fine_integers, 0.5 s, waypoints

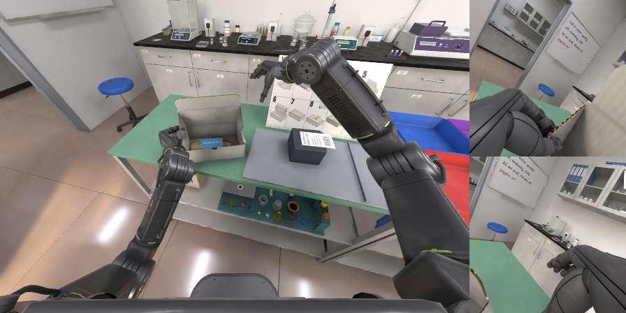R 641 -75 1042, 28 39 -88, 88 26 39, 81, tips 12 -10 104, 18 87 105, 3 89 105, -11 90 102, -23 87 86. L 570 193 927, 94 -26 -22, -28 -96 -5, 3, tips 13 -28 104, 18 -42 105, 3 -45 105, -11 -40 101, -23 -48 91. Base. Head 0 48. Camera 132 0 1272, 67 0 -75, 0 -100 0
64119,-7535,104153,17496,24851,7711,8060,1243,-958,10350,1784,8677,10501,295,8899,10538,-1074,8962,10233,-2338,8719,8594,57036,19312,92732,23270,-3715,18646,272,1306,-2798,10425,1805,-4183,10531,301,-4477,10454,-1066,-3963,10149,-2338,-4763,9146,0,0,0,-14,8392

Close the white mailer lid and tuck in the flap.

66265,-450,106061,14209,26570,4056,8060,1247,-1031,10325,1789,8906,10409,300,8962,10530,-1067,8992,10234,-2333,8772,8560,57038,19295,92694,23254,-3746,18632,0,1279,-3237,10319,1723,-3753,10366,299,-4489,10460,-1059,-4015,10226,-2310,-4666,9087,2,13,0,-31,8387
